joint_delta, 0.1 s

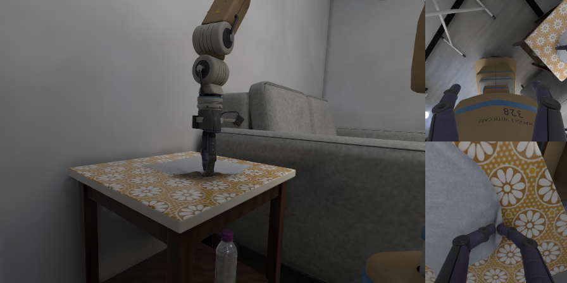R joints -49 135 5 110 -25 3 42, 345 -447 517, 0 0 -100, -14 99 0, 0, tips 0 -8 145, 0 8 145. L joints 170 -11 -104 83 -65 71 -78, 284 -10 919, 0 0 -100, 0 -100 0, 126, tips 0 75 146, 0 -74 147. Torso joints 209. Camera 386 98 650, -9 -99 -11, -100 9 3

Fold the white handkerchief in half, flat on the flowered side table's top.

R547487485522479510523500t500503499i500496498 L500500501501500500500500
